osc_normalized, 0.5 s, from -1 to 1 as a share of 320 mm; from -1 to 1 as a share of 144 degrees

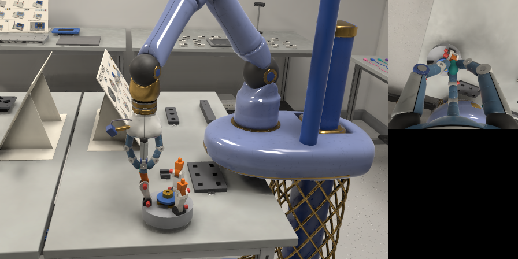R 429 278 983, 1 0 -100, -5 -100 0, 14, tips 0 -15 146, 13 7 146, -13 7 146. Base. Camera 470 1318 1526, -15 -91 -39, -99 14 4

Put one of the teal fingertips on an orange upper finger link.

[-0.001, 0.001, 0.003, 0.000, -0.003, 0.000, 0.66, 0.000, -0.036, 0.008, 0.037, 0.023, 0.011, -0.034, 0.019, 0.008, 0.000, 0.000, 0.000]
